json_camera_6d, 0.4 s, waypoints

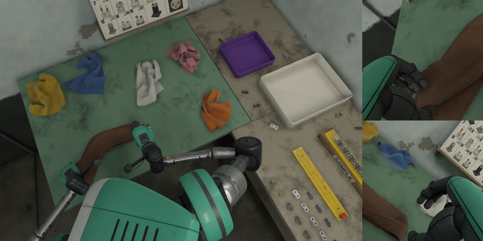R -179 60 1179, -19 1 98, -40 -91 -7, 45, tips 15 17 124, 24 77 125, 7 77 125, -10 41 66, -22 39 60. L -434 232 1207, 1 39 92, 76 60 -26, 31, tips 15 -24 124, 21 -70 125, 4 -71 125, -12 -71 122, -28 -73 109. Base. Camera 2042, 0 -39 -92
{"right": {"position": [-0.179, 0.060, 1.179], "rotation": [-0.897, 0.406, -0.173, -0.400, -0.914, -0.071], "gripper": 0.045, "thumb": [0.015, 0.017, 0.124], "index": [0.024, 0.077, 0.125], "middle": [0.007, 0.077, 0.125], "ring": [-0.010, 0.041, 0.066], "little": [-0.022, 0.039, 0.060]}, "left": {"position": [-0.434, 0.232, 1.207], "rotation": [0.649, -0.701, 0.294, 0.761, 0.596, -0.258], "gripper": 0.031, "thumb": [0.015, -0.024, 0.124], "index": [0.021, -0.070, 0.125], "middle": [0.004, -0.071, 0.125], "ring": [-0.012, -0.071, 0.122], "little": [-0.028, -0.073, 0.109]}, "base": [0.000, 0.000, 0.000]}

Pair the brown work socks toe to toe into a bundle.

{"right": {"position": [-0.179, 0.061, 1.179], "rotation": [-0.897, 0.406, -0.173, -0.400, -0.914, -0.071], "gripper": 0.045, "thumb": [0.015, 0.016, 0.124], "index": [0.024, 0.077, 0.125], "middle": [0.007, 0.077, 0.125], "ring": [-0.010, 0.041, 0.066], "little": [-0.021, 0.039, 0.059]}, "left": {"position": [-0.431, 0.234, 1.207], "rotation": [0.649, -0.701, 0.294, 0.761, 0.596, -0.258], "gripper": 0.022, "thumb": [0.015, -0.027, 0.124], "index": [0.021, -0.066, 0.125], "middle": [0.004, -0.066, 0.125], "ring": [-0.012, -0.067, 0.122], "little": [-0.028, -0.069, 0.109]}, "base": [0.000, 0.000, 0.001]}
